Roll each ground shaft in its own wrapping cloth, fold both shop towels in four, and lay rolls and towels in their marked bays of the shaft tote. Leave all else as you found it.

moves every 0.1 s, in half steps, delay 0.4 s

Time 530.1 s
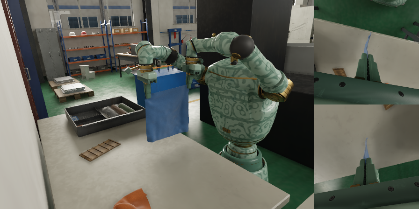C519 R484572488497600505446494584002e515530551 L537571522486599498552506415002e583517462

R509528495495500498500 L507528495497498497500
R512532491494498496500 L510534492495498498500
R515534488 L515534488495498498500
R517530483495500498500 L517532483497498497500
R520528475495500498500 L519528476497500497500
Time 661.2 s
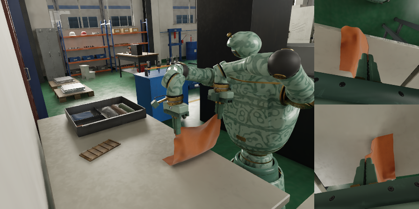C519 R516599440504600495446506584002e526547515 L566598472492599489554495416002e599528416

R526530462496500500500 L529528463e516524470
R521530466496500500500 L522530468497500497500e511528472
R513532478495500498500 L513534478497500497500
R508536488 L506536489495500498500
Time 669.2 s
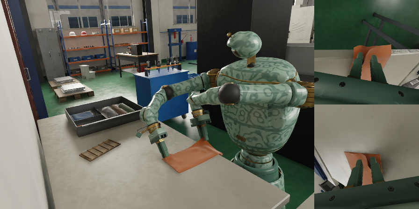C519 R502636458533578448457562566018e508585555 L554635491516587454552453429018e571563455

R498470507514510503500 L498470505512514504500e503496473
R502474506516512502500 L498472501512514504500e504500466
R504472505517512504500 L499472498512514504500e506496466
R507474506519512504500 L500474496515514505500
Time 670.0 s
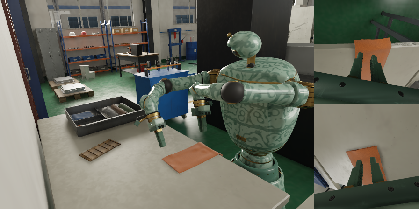C519 R499625463525587458464549579018e506574556 L552623495506593464543465417018e572559448

R515476511519512504500 L503476480513514506500
R515478511516512502500 L505480479512512504500
R512482510513510501500 L505484479510510503500
R510486509509506501500 L504488483507510502500
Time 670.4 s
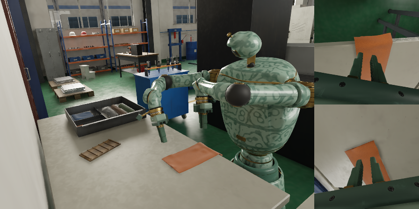C519 R501620465519592467471538588018e507568554 L552618492500597474534476409018e574559439

R508490505507504502500 L504492488504506500500
R506494504 L502496493
Le500510496
L501500502500500500500
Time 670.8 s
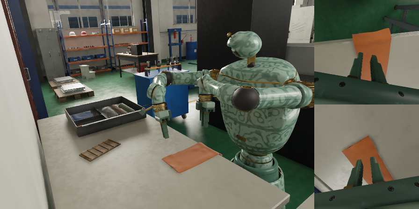C519 R504615467515596476478527594018e507562552 L553614488494598483526485405018e578560429

hold
B499500499
B496504494
B492511485
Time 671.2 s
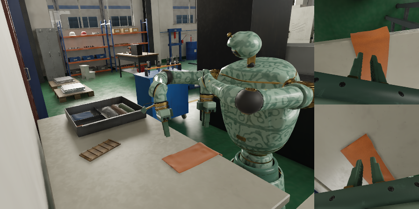C519 R505614468514597478480524595018e507560552 L553613486493599485523487404018e579562426

B486519473
B480526462
B475532452
B471538444
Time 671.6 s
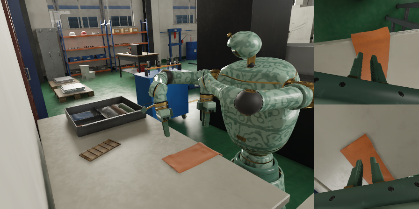C519 R505614468514597478480524595018e508560552 L553613487493599485522487403018e579562426

L502498499 B468544437
B466547433
B465549429
B464550429
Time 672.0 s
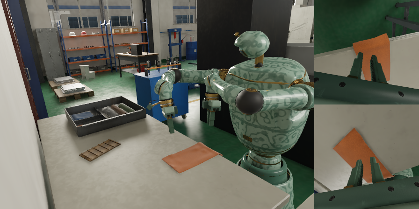C519 R512614478512597477490524597018e524560561 L562613491492599486512487402018e581562428

B464549430
B467545435
B470541440
B473537446
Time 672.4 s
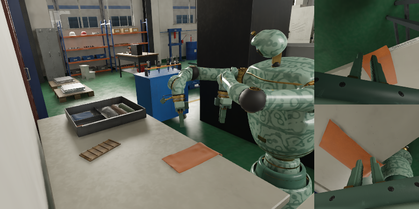C519 R527614494507597475508524597018e554560573 L578613497489599488493487401018e585562432

B477530456
B482523466
B488515478
B494508489
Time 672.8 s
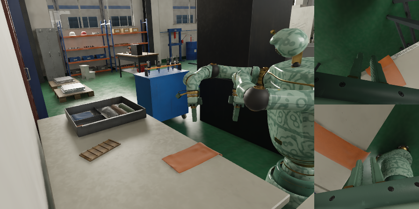C519 R545614506502597474527524593018e587561579 L596613500487599490475487404018e590562435

hold
hold
hold
hold
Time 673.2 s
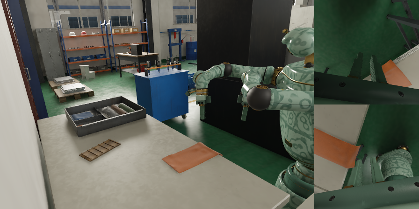C519 R555614512499597474536524590018e605560580 L606613500486599492465487407018e593562436

R502500499497502503532 L499500496497502503532
R502500499493502505500 L495502493492506507500
R503502497488504507500 L492502490489508511500
R505504496485504510500 L488504485486510514500
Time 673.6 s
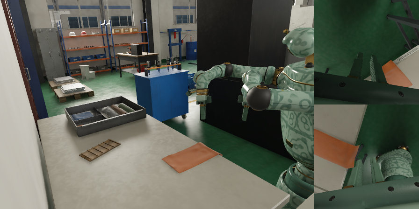C519 R556614512499597474537524590018e606560579 L606613500486599492464487408018e593562436

R505506496483506511500 L485506482482512515500
R505506496481506512500 L485508482481514518500
R504508494482506514500 L485508482481514518500
R502508495480506514500 L483508483481514518500
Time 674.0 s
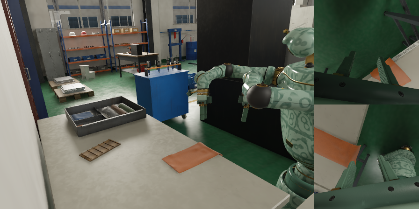C519 R556615511496595470538529588050e607562582 L605613499482598488462481409050e593561437

R502508495479506512500 L483510483481514518500
R505510496481506512500 L485510482481514518500e504496516
R504510494482506514500 L485510482481512518500
R504510494482506514500 L485510482483512517500
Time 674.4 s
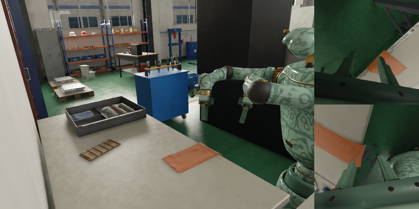C519 R557616510486590458538544582050e611568589 L601615495468592478457465417050e594557440

R504510494481506512500 L483512483483514517500
R504514494481506512500 L483514483481514518500
R504514494480506514500 L485514482481514518500
R505514496480506514500 L485514482481514518500
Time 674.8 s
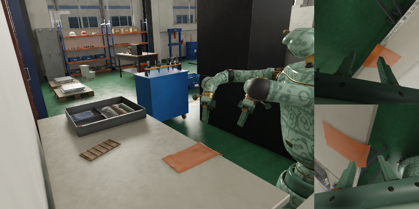C519 R557618509476582447536558573050e616575595 L598617491454584470455449427050e596555443

R505514496481506512500 L485516482480512516500
R503516497481506512500 L485518482481512518500e505508519
R502520495482506514500 L485518482483514517500e505514518
R504520494480506514500 L485520482481514518500e505512519
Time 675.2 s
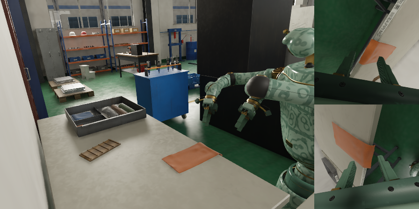C519 R558621508466571438533571562050e621582600 L594620488441573465456434439050e597554447

R504522494480506514500 L485522482480514516500e506514521
R503522497482506514500 L483522483483514517500e506514521
R504524494481506512500 L484522480481514518500e506516521
R504522494481506512500 L485522482481512518500
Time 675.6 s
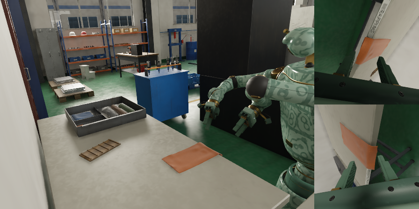C519 R558625507458558431529581551050e627588603 L590624484429559462460422453050e598556451

R502522495480508514500 L485522482483512517500
R503526497480508514500 L485524482482514515500
R504526494482506514500 L485526482480514516500
R504524494482506514500 L485526482481514518500e506538515
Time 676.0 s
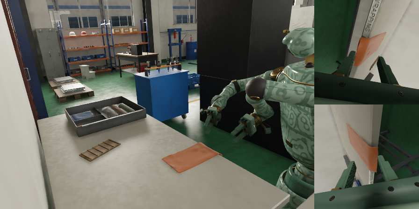C519 R559629506450544426523590538050e632597604 L587629481418544463466411468050e599559455

R503524497483506511500 L485524484484512515500e499544503
R503520497487506509500 L489522487487510511500e496540495
R501516497490504506500 L492516490491508510500e499532496
R504510499491502505500 L495510493492506507500e499520496
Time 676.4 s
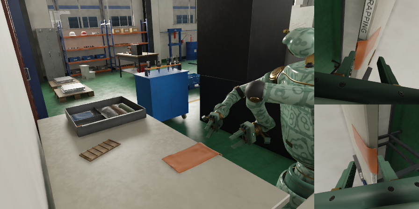C519 R559635505443528423515596524050e638607602 L583634477410529466476404484050e601564461

hold
hold
R500498500
L502500499
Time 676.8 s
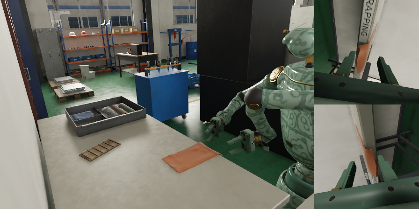C519 R560639505438516423510599513050e643615599 L580639474406516471484401495050e601572461

R499500498 L499500498
R498500494 L495502498
R496502491 L491502499
R492502486 L486504497501500502500e496504491
R488504481 L481504496e495506487
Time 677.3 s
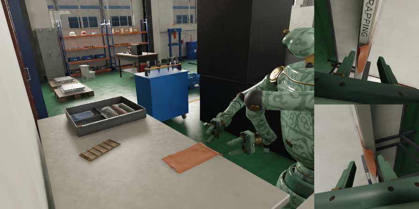C519 R560640505438514423508599511050e643616598 L580640474405515472486401497050e601573461

R488502479 L477506496e489512476
R487502477500502500500 L476506494e484518465
R483502479 L473504491
R482502477 L475502490
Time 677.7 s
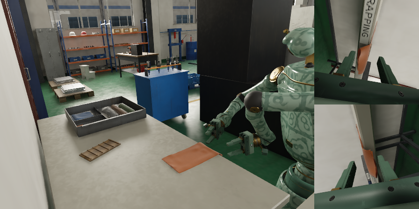C519 R559640503438514423508599511050e642617597 L578641474405514472486401497050e600574459

R483502479 L476502492
R485502478 L476502492e492512467
R486500482 L477500492e493506477
R488500485 L482500492e495504481
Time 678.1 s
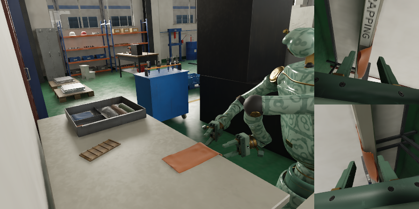C519 R556641498437514423508599511050e640621592 L573642472405514472486401496050e598577453

R489500489 L485500495
R491498493 L490498497
L497498497
R499498498
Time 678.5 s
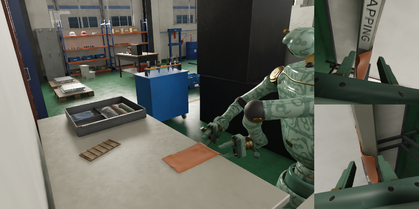C519 R552641494437514423508599511050e636622588 L567642471405514472486401497050e596580446

hold
hold
R502496499
R503494501 L501496502
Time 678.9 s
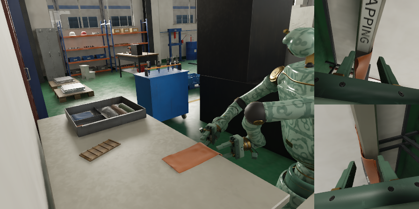C519 R550642492437514423508599511050e635622586 L565642470405514472486401497050e595581443

R503492501 L501492502
R503490503500498500500 L503492503
R505490502 L505492502
R508490503 L507490502
R508494505 L508490503
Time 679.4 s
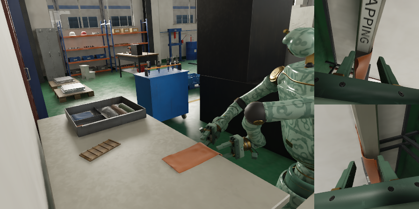C519 R550641492437514423508599511050e635622586 L565642470405514472486401497050e595580443

R508492505 L508490503
R508490503 L506488504
R505490502 L505488502
R503492501 L503490503
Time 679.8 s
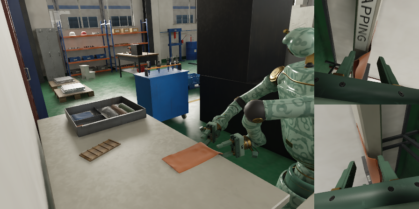C519 R551639493438514423508599511050e635621587 L566641471405514472486401497050e595578444

R503492501 L503490501
R503492501 L503492501
R503494501
L503498501
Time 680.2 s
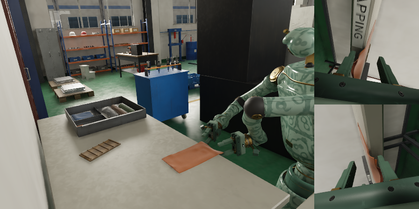C519 R552638494438514423508599511050e636621588 L567638471405514472486401497050e595576446

hold
hold
R502498499
hold
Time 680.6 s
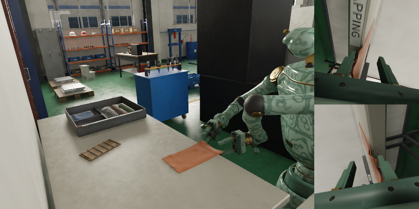C519 R553636494438514423508599511050e637621589 L567637472405514472486401497050e595574447

R502500499500500500482 L502498499500500500482
R503500501
R503500503
R503500503498502501500
R503502501 L500500500
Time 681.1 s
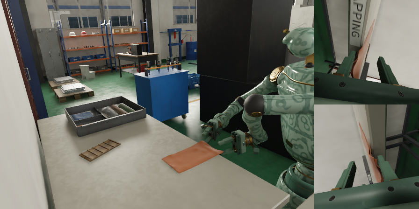C519 R553636494438514423508599511046e637621589 L567637472405514472486401497050e596574447

R499500498 L497500499
R495500498 L497500497
R492500497 L494502496
R492500495 L494502496
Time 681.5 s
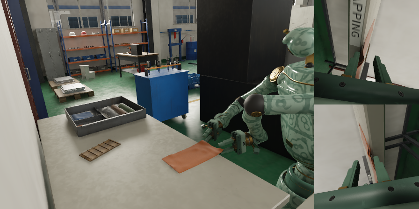C519 R553637494437513423508599510032e638622589 L568637472405514472486401497032e596574447

R493498494 L494502496
R496500495 L496502495
hold
hold
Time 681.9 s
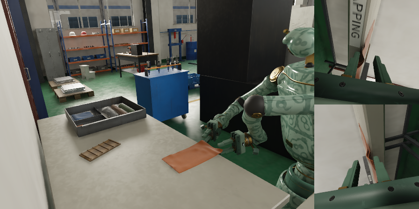C519 R552637494437513423508599510032e637622588 L566637471405514472486401497032e595574446

R500498500
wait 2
R502498499502500499481 L500498500499500498481
L500496500
R502496499 L502496499
L503494501
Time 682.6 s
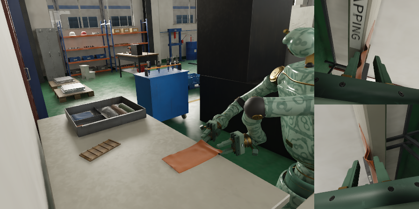C519 R551637493437513423508599510032e636622587 L566638470405514472486401497032e595575444

R503496501
hold
L502498499
R500498500500498500500 Le498504494
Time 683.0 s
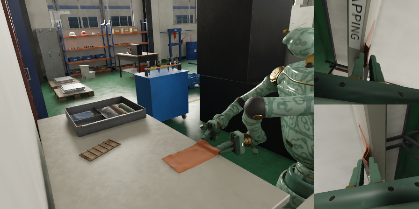C519 R551637493437514423508599511013e636622587 L566637470405515472485401497013e595575444

hold
hold
hold
R502498499500500500487 L500498500500500500493
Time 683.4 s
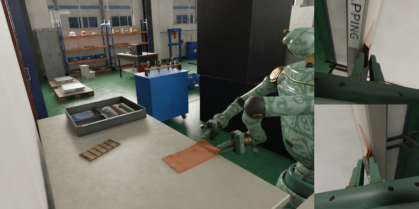C519 R551637493437514423509599511013e636622588 L566637471405515472485401497013e595575444

L500498500500500500493
L500500500500500500493
hold
hold
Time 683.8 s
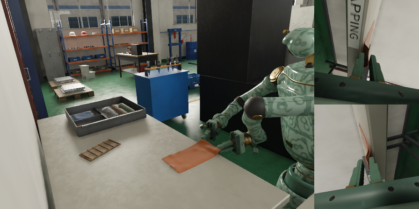C519 R551636493438514423508599511013e635621588 L566637471405515472485401497013e594575443

hold
hold
hold
hold
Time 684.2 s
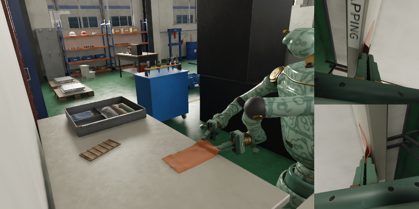C519 R551636493438514423509599511003e635621588 L566637471405515472485401497003e594575443

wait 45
R503486501502500499500e499496503 L503486501501500497500
R504474500504500494500e500492506 L504472500502500495500
R505460502507500491500e495488508 L505458502505500492500e496454484
R505454502508500488500e488482509 L503452501508500488500e496444478
R503450501511502483500e478472509 L503450501511500483500
R499448498513502478500 L502450499514502480500
R499452496515502477500 L499452498513502478500
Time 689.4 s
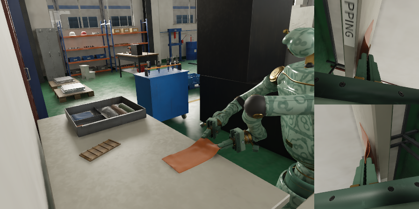C519 R552633493438517423511598513003e635620589 L566633471406518472482402496003e594573442

R499454496515502477500 L497454497513502478500
R499454498513502478500 L497454497513502478500
R501454497513502478500 L497456497516502479500
R501452497515502477500 L497454499516502479500
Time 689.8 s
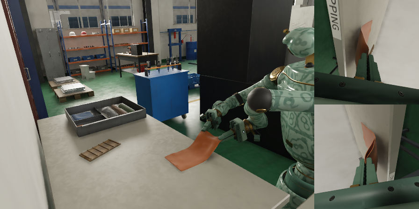C519 R552623494441531426524595521003e631615590 L567623471409533475470406488003e592563433

R502452499515502477500 L497454499513502478500
R503452503512504476500 L500452500513504478500
R505450502512506476500 L501450502513506478500
R506446504512508476500 L499448503511508479500
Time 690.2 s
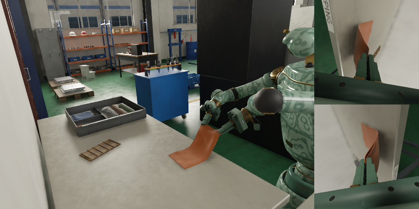C519 R552614493446547431539587529003e623606590 L566614470415549481454414479003e592560418

R505446507513508478500 L496448501511508479500e511496462
R505446507513508478500 L499448503511508479500
R507446506512508476500 L499448503512508476500
R509446507510508477500 L500446504512508476500
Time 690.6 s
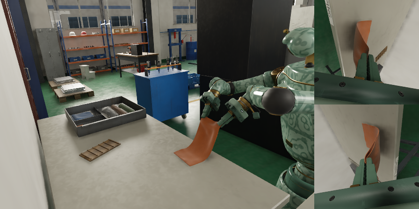C519 R552604494453562437555576535003e615594587 L565604471424564488440424474003e594556408

R510446509511508479500 L500446506511508479500
R510448509509510479500 L501446508510512481500
R511448511507514480500 L501446508508516482500
R512448515507516480500 L502448510507518480500
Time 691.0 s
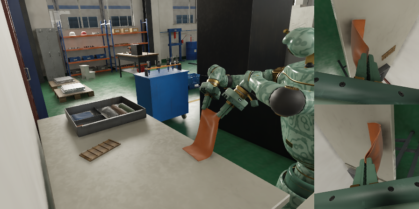C519 R553593495461574446569563537003e608581584 L565593471436577498427438472003e597554400

R515446518507518480500 L501448513505518481500
R516446520506518483500 L500448517506518483500
R519446521504518483500 L500448517506518483500
R517444521505520485500 L498444516505518485500
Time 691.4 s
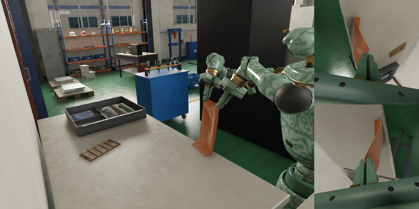C519 R555582497468583454580550534003e605569580 L565582473448585509416451476003e598551397

R516440524504522488500 L496442519502520489500
R516440526501522491500 L495440521501522491500e495482536
R515438528499522492500 L494440524502522493500e497480536
R513444527500520494500 L493446522500520496500e498476535
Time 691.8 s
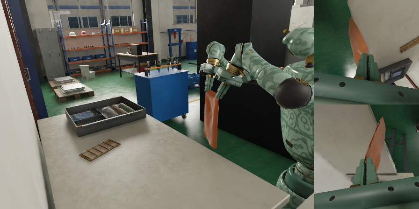C519 R558571502474588461590537524003e605558578 L565571476462591519408464486003e599548399

R510452522502516495500e508478499 L494452517500516496500e501478532
R508462516501512497500e511468502 L497462514501512497500
R506474510501510497500 L495474510501508497500
R505484507 L498484507500504500500
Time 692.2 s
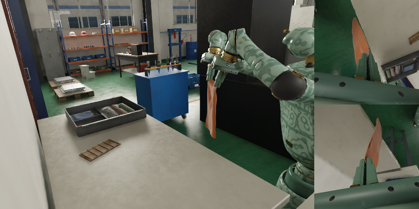C519 R561558507474590465595531509003e608549578 L563558481472593524404470501003e598543405

R503496503 L501496502
hold
hold
hold
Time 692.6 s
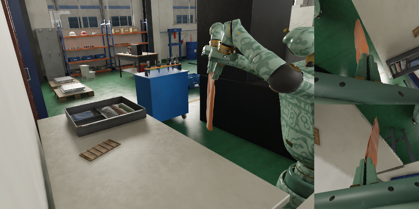C519 R563551510473591468596529501003e610542578 L562551483476593527404473509003e599539411

hold
hold
hold
hold
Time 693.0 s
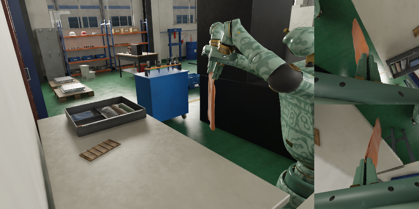C519 R563551511473591468596529501003e610541578 L562551483476593527404473509003e599539411

hold
hold
hold
hold
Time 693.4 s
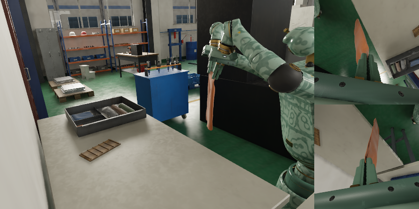C519 R563551511473591468596529501003e610541578 L562551483476593527404473509003e599539411

hold
hold
hold
hold
